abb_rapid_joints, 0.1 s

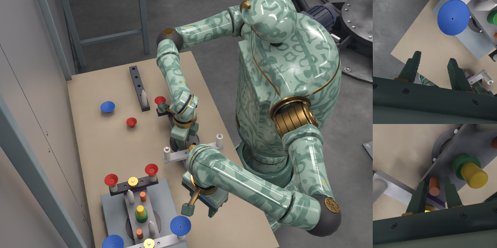R joints 95 -5 -88 91 -130 112 91, 378 106 85, -1 1 -100, -53 -85 0, 30. L joints 155 78 -121 109 -126 140 -165, 380 426 263, 0 0 -100, 61 -79 0, 50. Torso joints 304. Base. Camera 503 857 1223, -10 -59 -80, -99 16 1
T_ROB_R: MoveAbsJ [94.5,-5.0,-87.9,91.4,-130.5,112.5,91.2], vmax, fine, tool0;
T_ROB_R: g_MoveTo 30.4;
T_ROB_L: MoveAbsJ [154.9,78.0,-121.4,109.3,-125.7,140.3,-165.3], vmax, fine, tool0;
T_ROB_L: g_MoveTo 49.6;
Set_torso [304.0];
Set_base [0.0,0.0,0.0];

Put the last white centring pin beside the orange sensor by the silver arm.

T_ROB_R: MoveAbsJ [94.4,-5.1,-87.9,91.4,-130.5,112.4,91.3], vmax, fine, tool0;
Set_base [-0.1,0.0,0.0];
